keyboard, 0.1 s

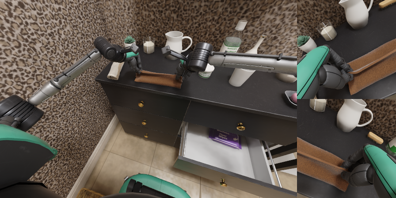R 123 358 433, -19 97 15, 31 -9 95, 0, tips 14 42 124, 24 54 127, 2 52 126, -12 44 120, -28 49 110. L -65 354 491, 25 97 5, -31 13 -94, 0, tips 16 -39 124, 21 -51 126, 5 -52 125, -13 -47 122, -28 -48 109. Base. Head 18 42. Camera 1266, -4 77 64, 100 5 0

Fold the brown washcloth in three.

R> d2 f2 w3 k2 L> d1 f1 w4 k2 j1
